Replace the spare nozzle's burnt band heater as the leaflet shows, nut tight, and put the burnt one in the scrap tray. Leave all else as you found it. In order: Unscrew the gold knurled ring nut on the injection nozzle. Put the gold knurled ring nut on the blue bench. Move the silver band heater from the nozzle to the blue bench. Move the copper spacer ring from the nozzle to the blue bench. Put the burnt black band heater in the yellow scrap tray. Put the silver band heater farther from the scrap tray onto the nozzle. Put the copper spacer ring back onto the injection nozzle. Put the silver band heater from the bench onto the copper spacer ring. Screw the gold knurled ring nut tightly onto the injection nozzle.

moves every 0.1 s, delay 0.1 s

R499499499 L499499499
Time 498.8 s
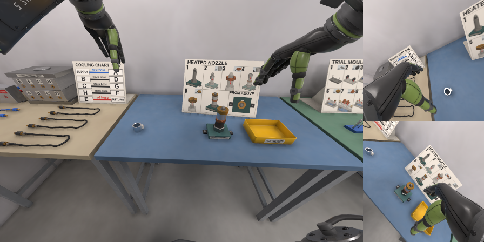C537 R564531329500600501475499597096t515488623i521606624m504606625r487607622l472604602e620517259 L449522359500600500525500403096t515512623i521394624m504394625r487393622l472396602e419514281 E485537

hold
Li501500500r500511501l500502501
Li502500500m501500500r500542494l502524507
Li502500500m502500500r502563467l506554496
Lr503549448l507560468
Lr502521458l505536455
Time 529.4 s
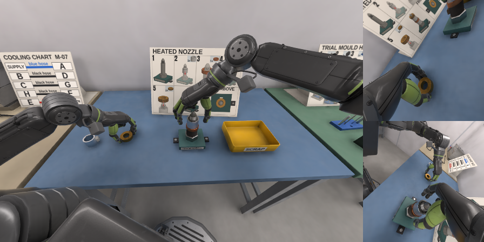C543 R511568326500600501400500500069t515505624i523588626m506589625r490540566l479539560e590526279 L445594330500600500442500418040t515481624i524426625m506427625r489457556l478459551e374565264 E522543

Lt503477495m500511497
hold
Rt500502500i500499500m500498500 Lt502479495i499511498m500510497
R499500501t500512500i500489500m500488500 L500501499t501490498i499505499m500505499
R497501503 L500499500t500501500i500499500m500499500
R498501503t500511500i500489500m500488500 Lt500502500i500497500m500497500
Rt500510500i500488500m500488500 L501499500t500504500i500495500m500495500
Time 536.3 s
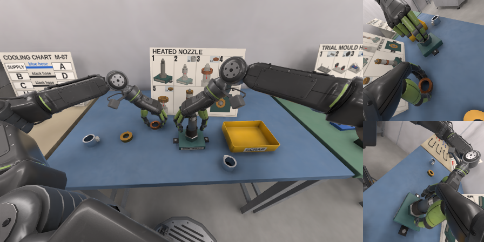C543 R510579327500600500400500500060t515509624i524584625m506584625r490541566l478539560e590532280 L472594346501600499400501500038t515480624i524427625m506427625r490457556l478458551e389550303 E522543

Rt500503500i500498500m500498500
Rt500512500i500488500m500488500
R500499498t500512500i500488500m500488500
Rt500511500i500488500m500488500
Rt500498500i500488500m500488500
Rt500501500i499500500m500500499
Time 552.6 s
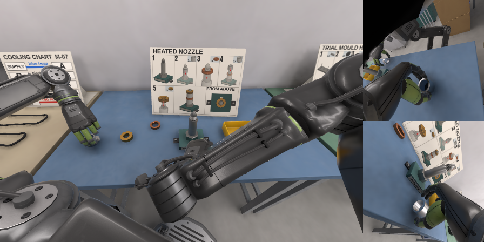C543 R519591300548586515506479598060t515509624i524584626m506584625r490540566l478539560e562521285 L413590323500600499435501576035t515479625i524430626m506429626r490460566l478461559e376546276 E522543

L501485499t501487497i499503498m500503497r500499498l501500498
L503473500500499500500t502477494i498506497m500506496r500500497
L512469501500496500500t502478494i498509497m500509496l501500497
L523470500500492500500t502478494i498513497m500512496r500500497
L535475500500488501500r500500497l501500498
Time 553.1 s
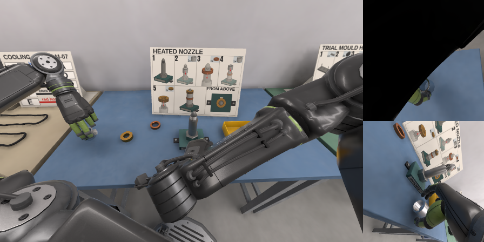C543 R519591300548586515506479598060t515509624i524584626m506584625r490540566l478539560e562521285 L416580323500600499432501573033t516477624i524429625m506429625r490460563l479461557e377547277 E522543

L545479501500485500500m500512497r500500497l500500498
L550482502500483500500t501478494r500500497l500500498
L551482502501482500500
L551481501501482499500i499512497r499499497l500499498
L551481501500482499500
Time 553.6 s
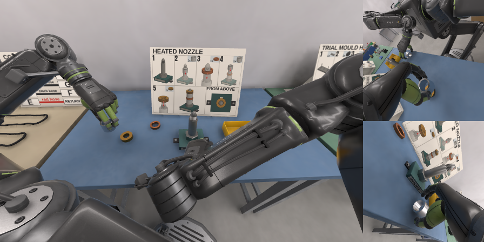C543 R519591300548586515506479598060t515509624i524584626m506584625r490540566l478539560e561521285 L441569324499600500413499550033t516478624i524430625m506430625r491460559l479461554e380550286 E522543

L551481501500483499500
L551481501500483499500r500499499l500499499
L551481501500482499500e522503533
R501500499 L551481501500482500500e525498534
L550481501501482500500r500498499l500499499
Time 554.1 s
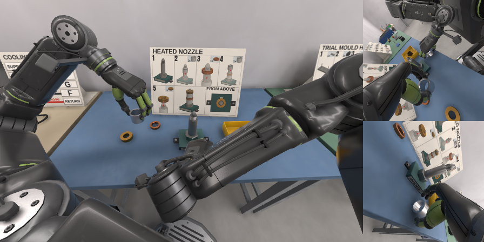C543 R519591300548586515507479598060t515509624i524584626m506584625r490540566l478539560e561521285 L468559324500600499402500519032t516478624i525430625m506430625r490459557l478459552e390554303 E522543

L551481501501483499500
L551483501500483499500
L552485501500482499500
L552489500500482500500
L549493500501483500500
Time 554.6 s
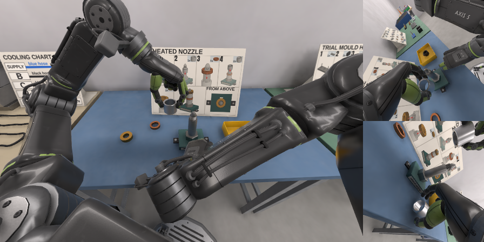C543 R519591300548586515506480598060t515509624i524584626m506584625r490540566l478539560e561521285 L495551325500600499401500487032t515478624i525430625m506429625r490457556l478458551e410549321 E522543

L539496500501487499500
L527498500500491499500
L514499500500495500500
hold
hold
